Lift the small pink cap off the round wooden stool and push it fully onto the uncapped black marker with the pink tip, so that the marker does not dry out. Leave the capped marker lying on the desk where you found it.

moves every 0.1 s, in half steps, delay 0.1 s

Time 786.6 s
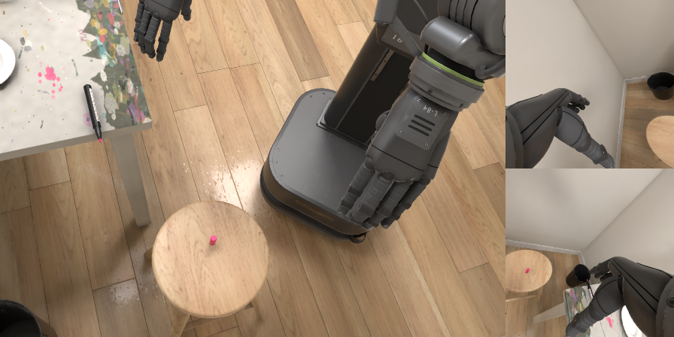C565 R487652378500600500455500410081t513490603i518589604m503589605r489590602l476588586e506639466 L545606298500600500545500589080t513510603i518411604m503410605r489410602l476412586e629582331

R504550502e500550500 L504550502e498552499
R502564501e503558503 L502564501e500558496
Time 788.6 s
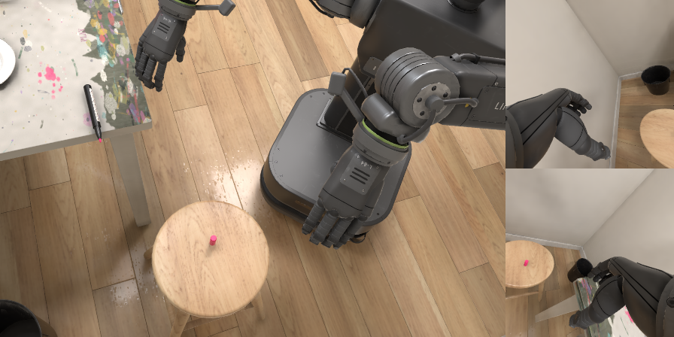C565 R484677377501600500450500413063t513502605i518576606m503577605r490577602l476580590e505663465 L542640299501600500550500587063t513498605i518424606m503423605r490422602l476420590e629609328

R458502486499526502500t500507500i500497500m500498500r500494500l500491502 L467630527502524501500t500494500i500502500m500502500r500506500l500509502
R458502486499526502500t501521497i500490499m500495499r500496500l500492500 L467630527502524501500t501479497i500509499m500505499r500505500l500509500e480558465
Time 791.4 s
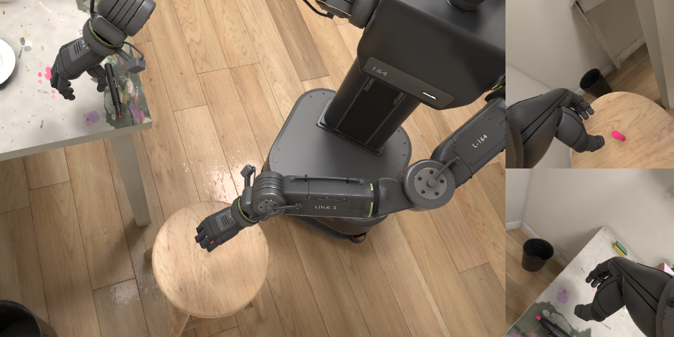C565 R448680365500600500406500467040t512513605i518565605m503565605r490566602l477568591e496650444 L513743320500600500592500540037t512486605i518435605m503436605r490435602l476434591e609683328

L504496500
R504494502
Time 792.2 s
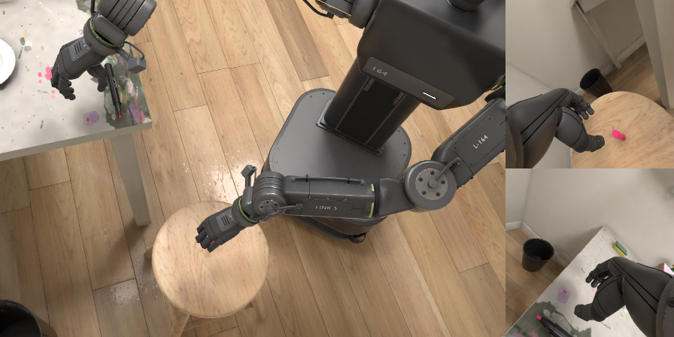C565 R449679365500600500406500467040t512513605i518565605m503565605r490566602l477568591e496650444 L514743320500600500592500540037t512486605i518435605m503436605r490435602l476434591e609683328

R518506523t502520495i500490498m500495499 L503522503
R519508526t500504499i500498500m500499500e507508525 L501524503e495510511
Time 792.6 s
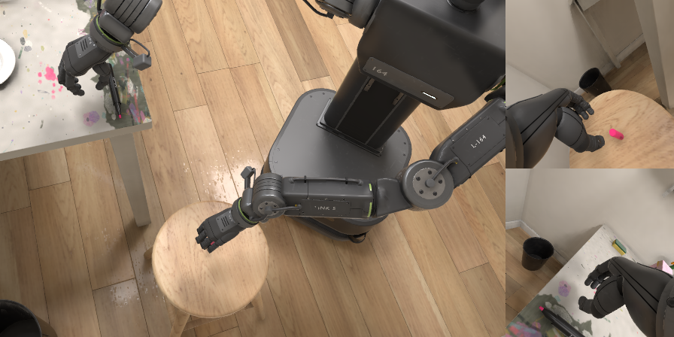C565 R451681368500600500406500467021t514526602i518558604m503562604r490563602l477565591e496652447 L514746320500600500592500540037t512486605i518435605m503436605r490435602l476434591e609685329

R524510526498502499500i500502500e510498526 L503526503e496520520
R525510524e510494526 L503526503e495522522
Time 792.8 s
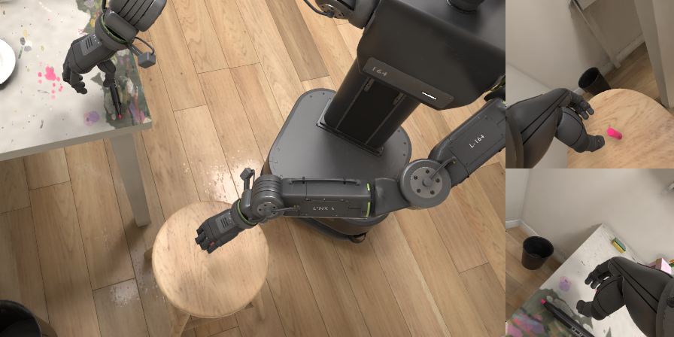C565 R452681370499600500405499468032t513518604i518562606m503563605r490563602l477565591e497652449 L514748320500600500592500540037t512486605i518435605m503436605r490435602l476434591e608686330

R525512524e512482527 L503528503
R525512528501502498500 L503528503
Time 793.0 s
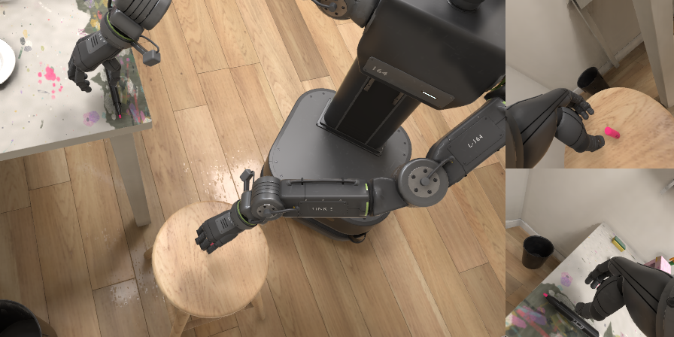C565 R454682372499600500405499468034t513516604i518562605m503563605r490563602l477565591e498652452 L514751320500600500592500539037t512486605i518435605m503436605r490435602l476434591e608687332

R522512529501504498500 L503526503
R515508522
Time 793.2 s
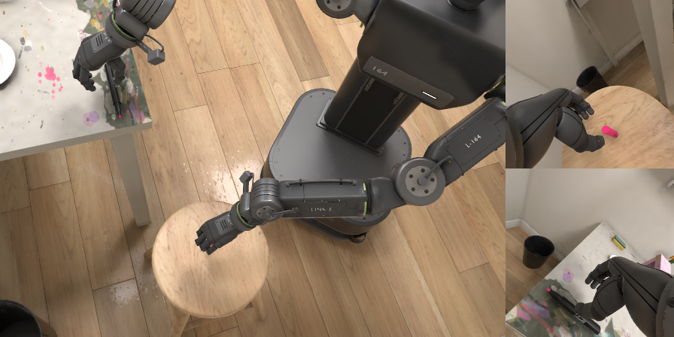C565 R456683373499600499405499468034t513516604i518562605m503563605r490563602l477565591e499649454 L514753320500600500592500539037t512486605i518435605m503436605r490435602l476434591e608689333

hold
R504500506
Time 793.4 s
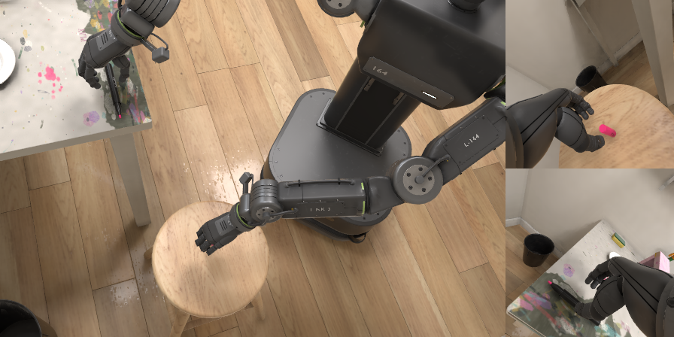C565 R457684375500600499405500470034t513516604i518562605m503563605r490563602l477565591e501645456 L514755321500600500592500539037t512486605i518435605m503436605r490435602l476434591e607690334

hold
hold
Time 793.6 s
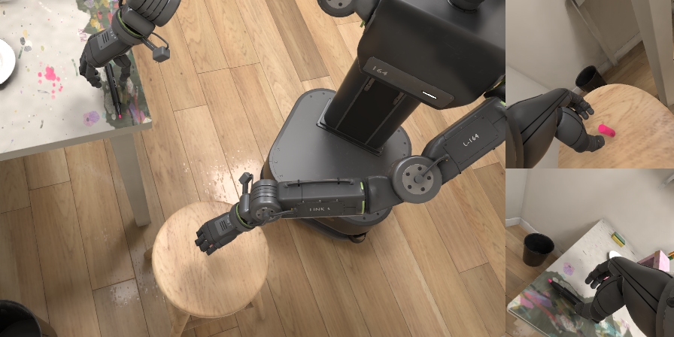C565 R457685376500600499405500470034t513516604i518562605m503563605r490563602l477565591e501644457 L514755321500600500592500539037t512486605i518435605m503436605r490435602l476434591e607690334

hold
R502502501 L504502500
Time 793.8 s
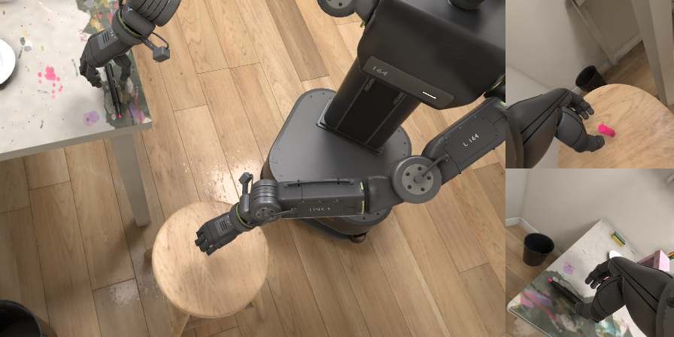C565 R457685376500600500405500470034t513516604i518562605m503563605r490563602l477565591e501644457 L514755321500600500592500539037t512486605i518435605m503436605r490435602l476434591e607690334

R502514501e499516497 L503514499e498516504
R502530501e499534497 L502530501e498534504
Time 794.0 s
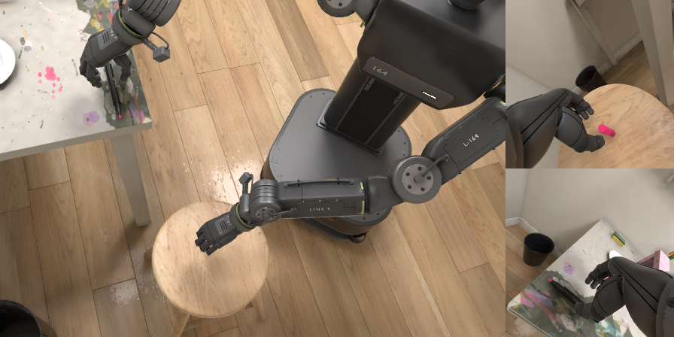C565 R457685376500600500405500470034t513516604i518562605m503563605r490563602l477565591e501644457 L514755321500600500592500539037t512486605i518435605m503436605r490435602l476434591e607690334

R502544501e498548499 L502546501e497548503
R502550501e498556499 L502550501e499554502
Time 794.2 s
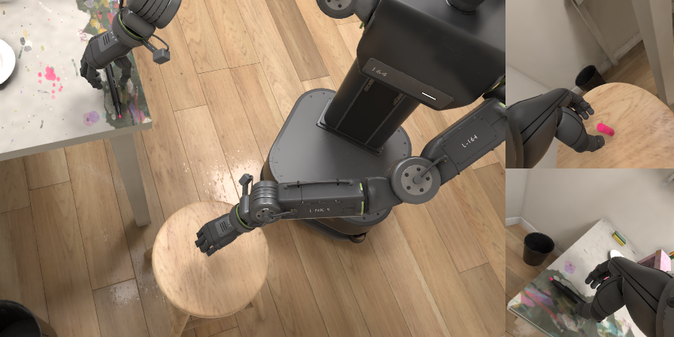C565 R458687376500600500405500470034t513516604i518562605m503563605r490563602l477565591e501646457 L514757321500600500592500539037t512486605i518435605m503436605r490435602l476434591e607692335

R504544502e498550499 L502542501e499546502
L502526501e499530502
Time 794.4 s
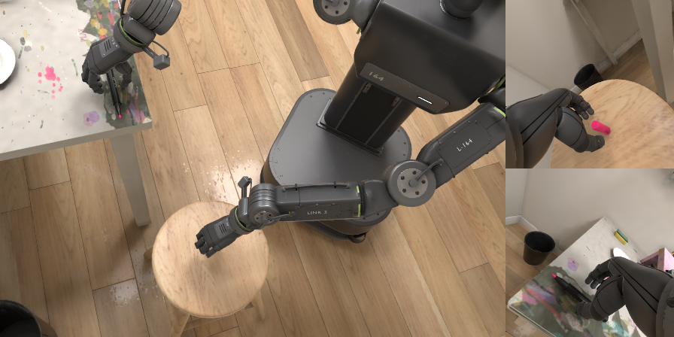C565 R457691376500600500405500470034t513516604i518562605m503563605r490563602l477565591e501650457 L514762321500600500592500539037t512486605i518435605m503436605r490435602l476434591e607696335

hold
hold
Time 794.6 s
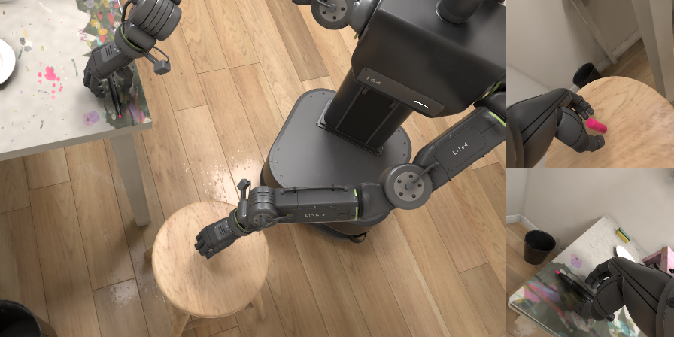C565 R458694376500600500405500470034t513516604i518562605m503563605r490563602l477565591e501653457 L514765321500600500592500539037t512486605i518435605m503436605r490435602l476434591e607699334

R502500501
hold
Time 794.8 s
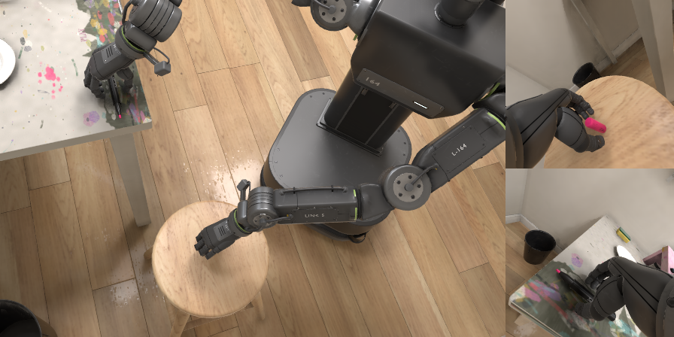C565 R458694376500600500405500470034t513516604i518562605m503563605r490563602l477565591e501654457 L514765321500600500592500539037t512486605i518435605m503436605r490435602l476434591e607700334

hold
Lt501495500i500505500m500504500r500505500l500506500
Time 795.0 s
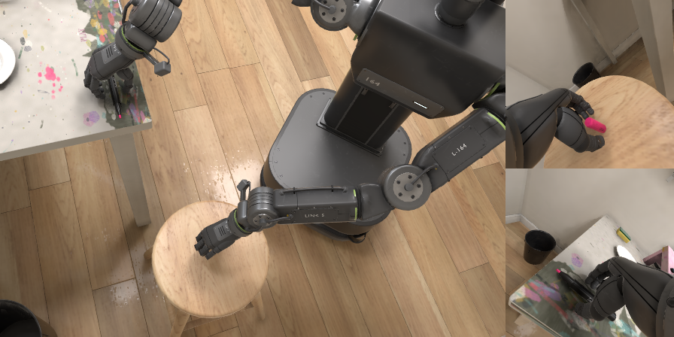C565 R458694376500600500405500470034t513516604i518562605m503563605r490563602l477565591e501654457 L514765321500600500592500539037t512486605i518435605m503436605r490435602l476434591e607700334

L504498502
Lt500495500i500505500m500504500r500505500l501506500
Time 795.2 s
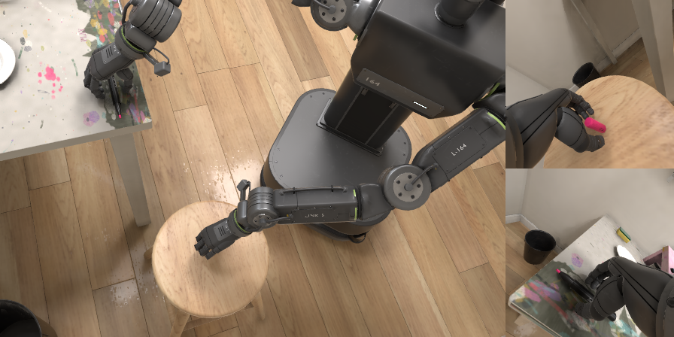C565 R458694376500600500405500470034t513516604i518562605m503563605r490563602l477565591e501654457 L514765321500600500592500539036t512485605i518437605m503437605r490436602l476435591e607700334

L504500502t500495500i500505500m500504500r500505500l501506500
Lt500495500i500505500m500504500r500505500l500505500
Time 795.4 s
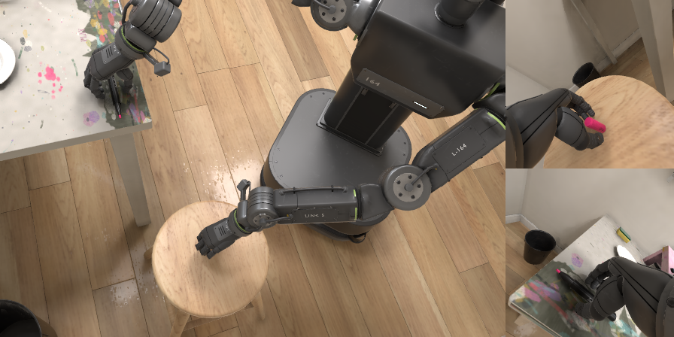C565 R458695376500600500405500470034t513516604i518562605m503563605r490563602l477565591e501654457 L514765321500600500592500539029t513481605i518440605m503440605r490440602l477439591e608700334

Lt500495500i500505500m500504500r500505500l500505500
Lt500495500i500505500m500504500r500505500l500505500
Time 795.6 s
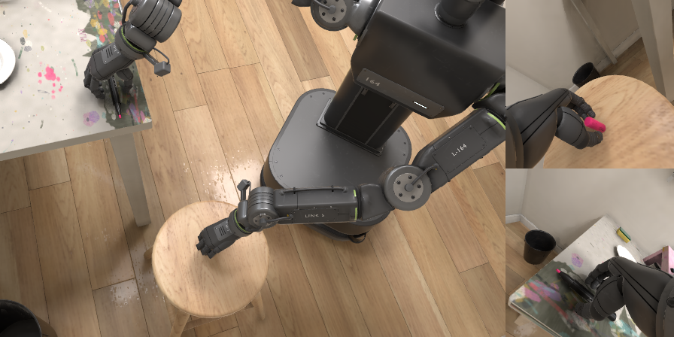C565 R458695376500600500405500470034t513516604i518562605m503563605r490563602l477565591e501654457 L514765321500600500592500539023t513478605i518443605m503442605r490443602l477443591e608700334

Lt500495500i500505500m500504500r500505500l500505500
Lt500495500i500505500m500504500r500505500l500505500
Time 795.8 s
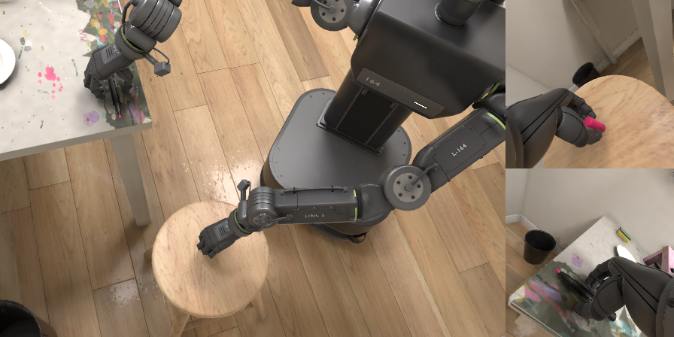C565 R458695376500600500405500470034t513516604i518562605m503563605r490563602l477565591e501654457 L514765321500600500592500539017t513476605i518446605m503445605r490446602l477446592e608700334

Lt500494500i500505500m500504501r500505500l500505500
Lt500500499i500500499m500504500r500505500l500505500
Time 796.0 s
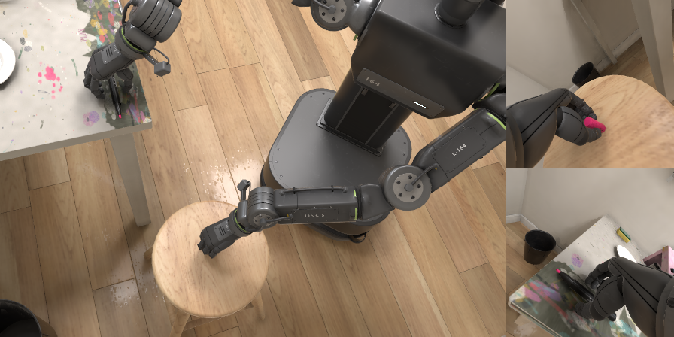C565 R458695376500600500405500470034t513516604i518562605m503563605r490563602l477565591e501654457 L514765321500600500592500539013t513474605i518448606m503447605r490449602l477449592e608700334

Lt500500499i500500499m500505500r500505500l500505500
Lm500505500r500506500
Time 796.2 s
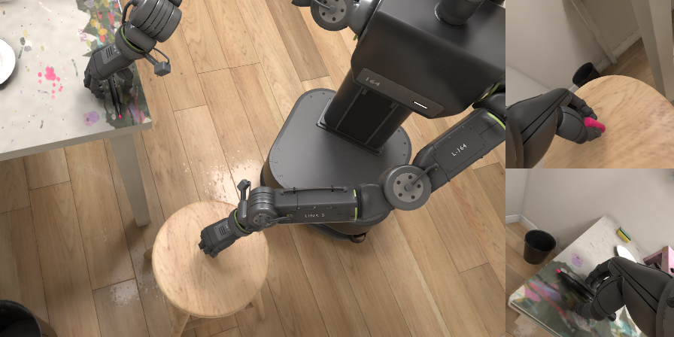C565 R458694376500600500405500470034t513516604i518562605m503563605r490563602l477565591e501654457 L514765321500600500592500539011t512473605i518449606m503449605r490452602l477452592e608700334

Lm500505500
Lt500495499i500501500m500500499r500500499l500498500
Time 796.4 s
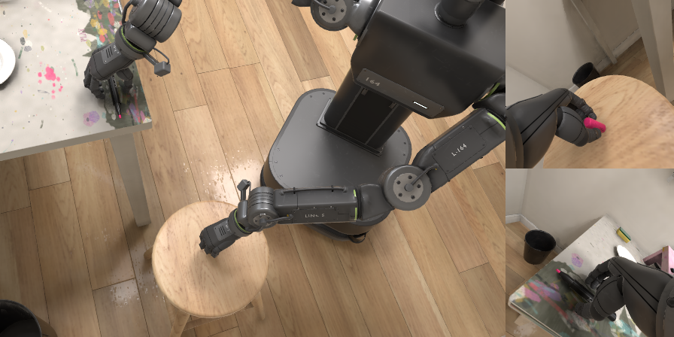C565 R457695376500600500405500470034t513516604i518562605m503563605r490563602l477565591e501654457 L514765321500600500592500539011t512474605i518448605m503452606r489455603l477455592e608700334

Lt501490498i500503499m500500499r500498500
Lt501492498
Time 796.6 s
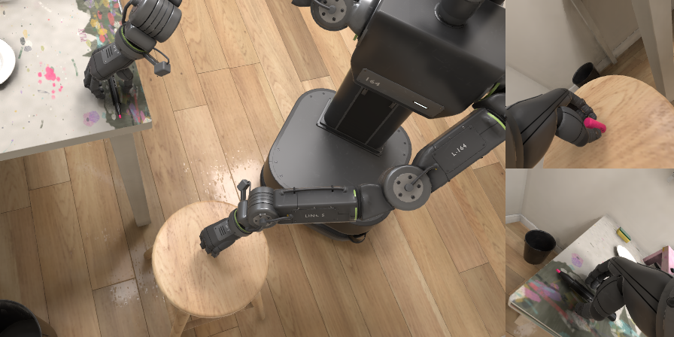C565 R458695376500600500405500470034t513516604i518562605m503563605r490563602l477565591e501654457 L514765321500600500592500539011t513474605i518448605m503453606r490457602l477455592e608700334

Lt500493498i499504499m500502499
Lt500493498i499506499m500503499l500501500
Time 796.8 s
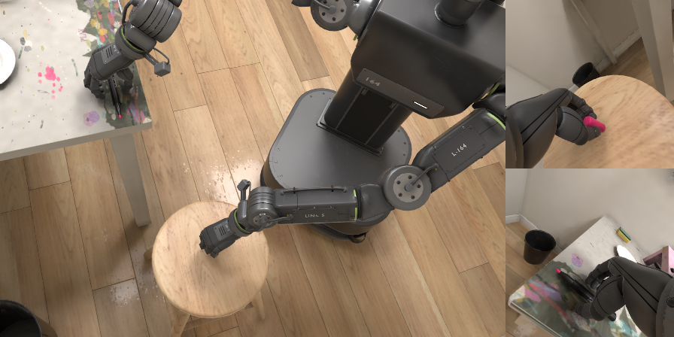C565 R458695376500600500405500470034t513516604i518562605m503563605r490563602l477565591e501654457 L514765321500600500592500539009t513472604i518448605m503452605r489456602l477453592e608700334

Rt501513500i500491500m500489500r500488500 Lt500492497i499506498m500504498
Rt502520499i501491501m500488500r499489501 Lt500492498
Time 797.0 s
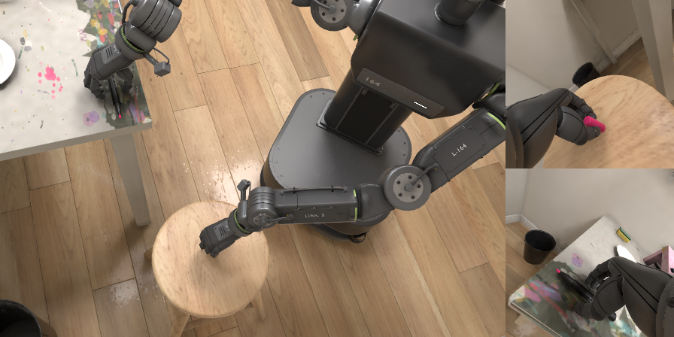C565 R458695376500600500405500470034t513516604i518562605m503563605r490563602l477565591e501654457 L514765321500600500592500539009t513471604i517448606m503452605r489455602l477453592e608700334

Ri501490500m500488500r500489500 Li500506498
Ri500488498m500487497r500493499
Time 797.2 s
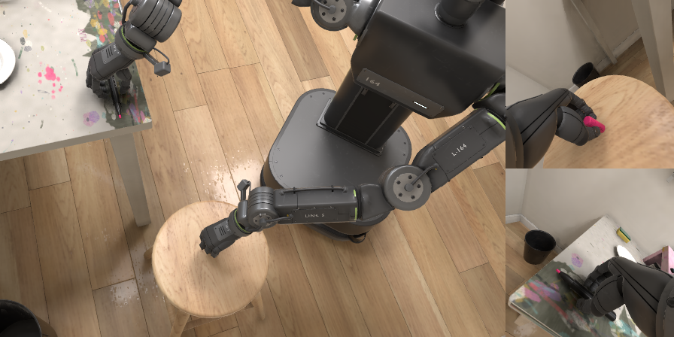C565 R458694376500600500405500470017t514526605i518556606m503555606r489555603l477565591e501654457 L514765321500600500592500539008t513471604i517448605m503452605r489455602l477454592e608700334

Rt500512497i499487497m500486495
Rt500519495i499487497r500496499
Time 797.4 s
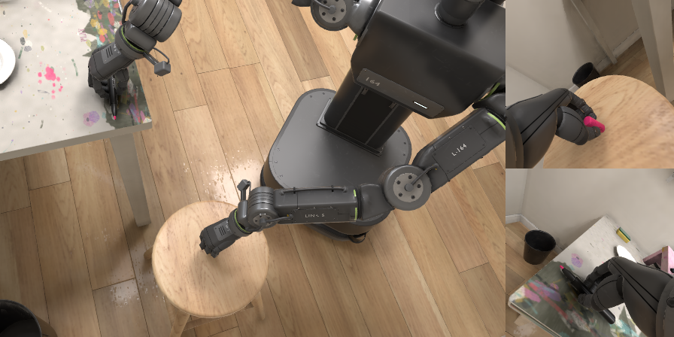C565 R457694376500600500405500470011t515529605i519553606m503551606r489551603l477565591e501654457 L514765321500600500592500539008t512472604i518449605m503452605r489455602l477454592e608700334

Rt500527490i498486496r500499500
Rt500534485i498486495
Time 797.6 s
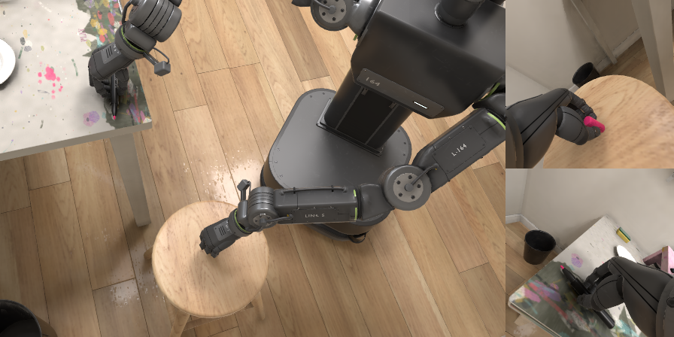C565 R457694376500600500405500470010t515527606i518551606m502548605r489548602l477565591e501654457 L514765321500600500592500539008t512472604i518449605m503452605r489455602l477454592e608700334

Rt499535484i499486495m502491496
Rt498536483
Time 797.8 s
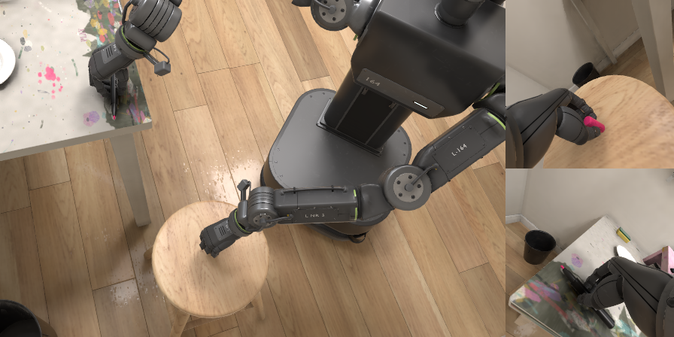C565 R458694376500600499405500470009t515528606i517551606m502549606r489548602l477565591e501654457 L514765321500600500592500539008t512472604i518449605m503452605r489455602l477454592e608700334

hold
hold
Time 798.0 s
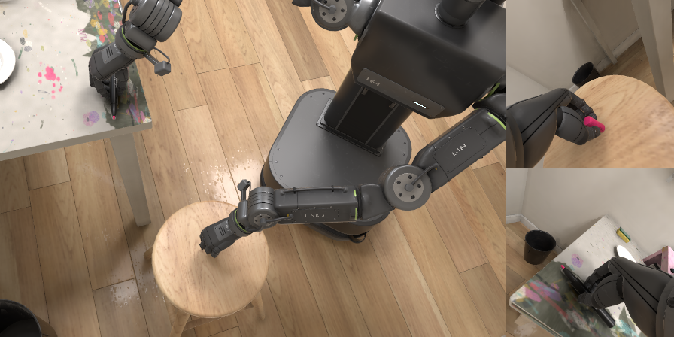C565 R458694376500600500405500470009t515529606i518552607m503550606r489549602l477565591e501654457 L514765321500600500592500539008t512472604i518449605m503452605r489455602l477454592e608700334

R502488501e502486496 L502480501
R502472501e505474498 L502460501
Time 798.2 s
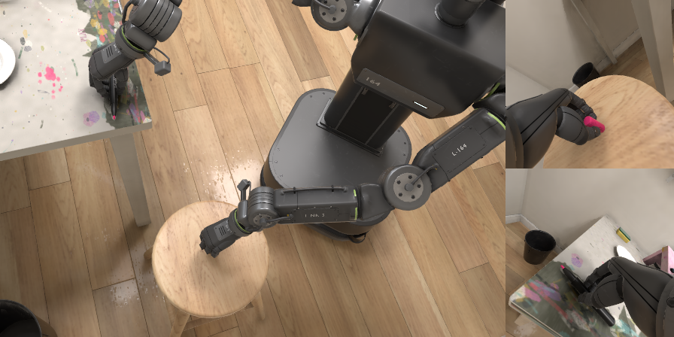C565 R458694376500600500405500470009t514530606i518553607m503551606r489549603l477565591e501654457 L514765321500600500592500539008t512472604i518449605m503452605r489455602l477454592e608700334

R511448496496496498500t494509496e512452498 L506424502503500503500
R524432491493492497500t495514493r501497498e520436504 L509394504507500509500
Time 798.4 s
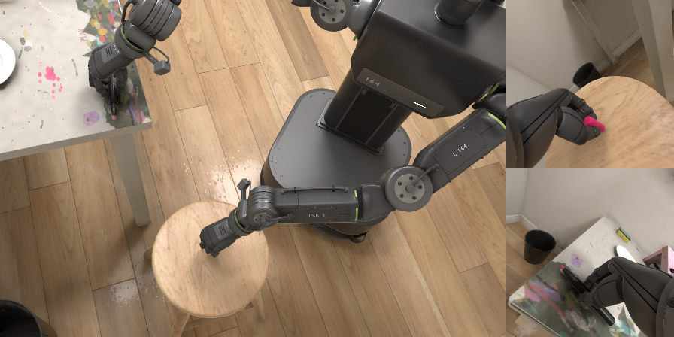C565 R457693376501600500405500470009t514530606i518553607m503551607r489550603l477565591e502652457 L514763321500600500592500539008t512472604i518449605m503452605r489455602l477454592e608699333

R541438481487486494500t496517491r501495498e523440508 L515372505514500517500
R555456474482480492500t498525488i499490496m501490495r501495498e520464515 L520362504523500523500t500489497i499507498
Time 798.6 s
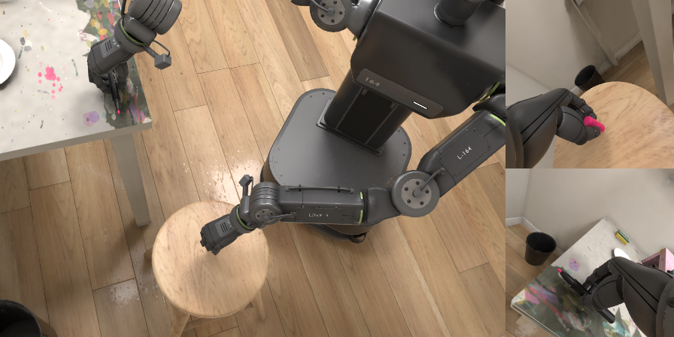C565 R459688375501600498405501468011t511525606i518548606m503549606r489549602l477565591e503648457 L514756321498600501592501539008t512471604i518449605m503452605r489455602l477454592e610697329

R564474469478476490500t501533484r501495498 L522360505529500528500t500488496e561454428
R568486468476474490500t504540479 L525360507532500531500i499508498e563454434
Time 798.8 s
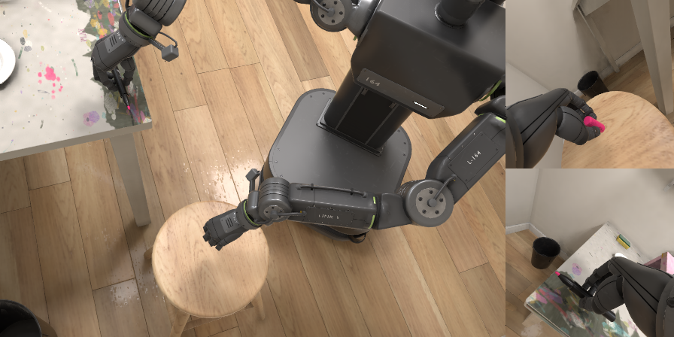C565 R462684373503600494407501464010t510525605i518547605m504548605r490549602l477565591e505644457 L515745322493600506592504540008t512471604i518449605m503452605r489455602l477454592e615694323

R571492467476472490500 L525360508534500532500t501488496i500508497
R571494467477472488500 L527360509534500532500i500509497
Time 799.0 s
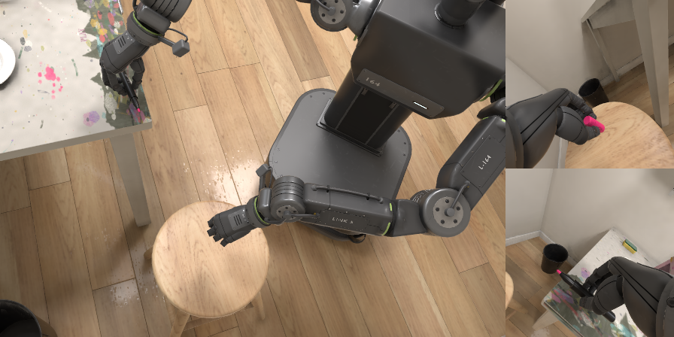C565 R468683370506599488410501457010t511527604i518549606m504549606r490549602l477565591e506644459 L516735322485598514591508540008t512471604i517448606m503452605r489455602l477454592e620690317

R570494465475472487500 L527360509533500534500t501489496
R570494465475474487500 L527362509533500534500
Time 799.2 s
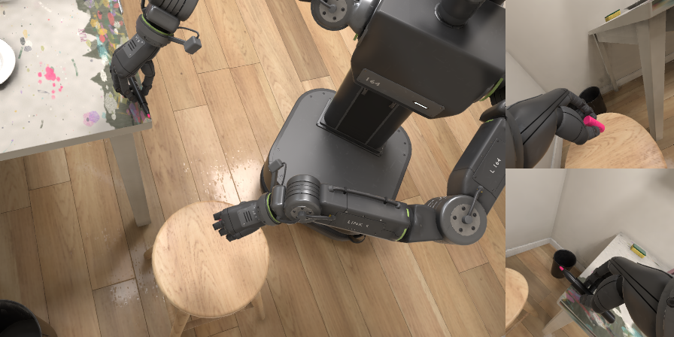C565 R473683367510598482413500450009t512530604i518552606m504551607r490550602l477565591e506645461 L518723323476594523590512542007t512471604i518449605m503452605r489455602l477454592e625688313

R570494465475474487500 L527362509535500535500e547484472
R570494465477474488500 L525362508535500535500
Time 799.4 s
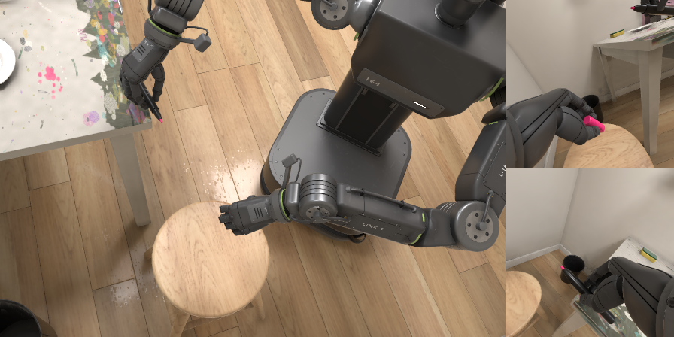C565 R479682364515596477417499444009t512530604i518553607m504551607r490550602l477565591e506646462 L520712324468589531589517543007t512471604i518449605m503452605r489455602l477454592e629687310

R570496465476472490500 L525362508535500535500
R570496465476472490500 L525362508533502534500
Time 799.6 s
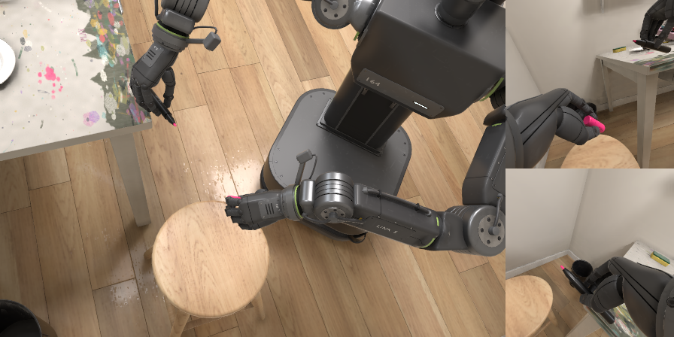C565 R484682361520594472421498438009t513530604i518553607m504551607r490550602l477565591e506647463 L521702325460583539587521545007t512471604i518449605m503452605r489455602l477454592e633686308

R570496465474472489500 L525364508533500534500
R569496467477474488500 L521366511533500534500
